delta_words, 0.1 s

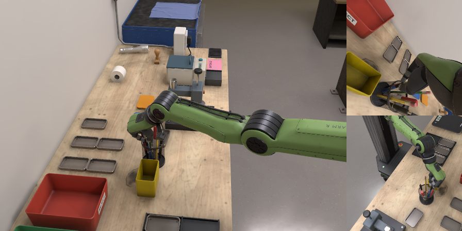R -94 741 916, 16 91 38, -97 7 24, 0, tips 15 35 124, 16 55 125, 7 45 66, -10 42 59. Camera 869, 0 58 82, 100 0 0

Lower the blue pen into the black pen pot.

R down 2 tipaway 0 open 1t501506499i500494499m500500500r500500500
